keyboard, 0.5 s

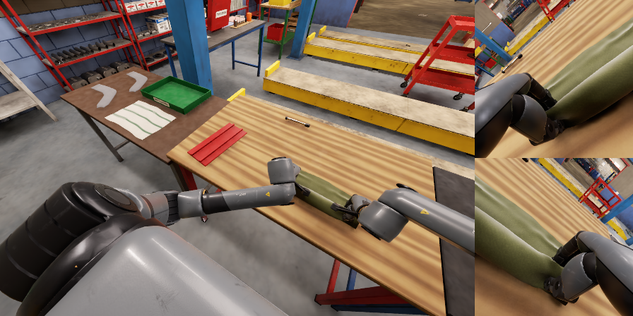R 387 599 247, 1 100 1, 60 -2 80, 9, tips 17 34 122, 24 57 125, 6 60 124, -14 61 122. L 204 599 377, 1 100 1, -59 2 -81, 8, tips 18 -33 123, 24 -57 126, 6 -58 124, -13 -42 60. Base. Camera 622, 0 76 65, 100 0 0

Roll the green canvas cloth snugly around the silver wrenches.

R> r7 z45 thumb 0 -9 0 index 1 12 -2 middle 0 9 0 ring -1 5 -1 L> r6 z45 thumb -1 8 -1 index 1 -11 -1 middle 0 -7 -1 ring 0 1 5
